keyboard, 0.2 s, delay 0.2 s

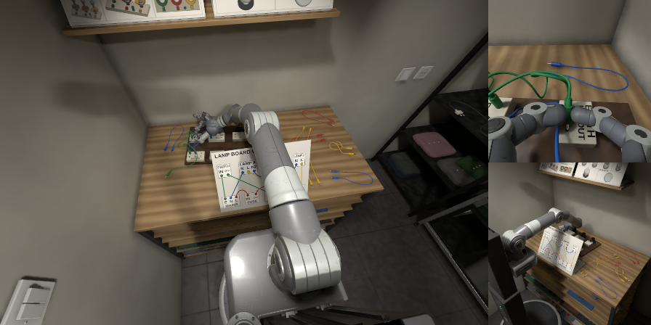R -278 805 755, -87 49 -4, -5 0 100, 4, tips 0 -16 158, 30 124 158, 0 12 160, -30 124 158. Base. Head -9 55. Camera 877, 0 82 57, 100 0 0

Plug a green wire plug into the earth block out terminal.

> d4 f2 l1 x4
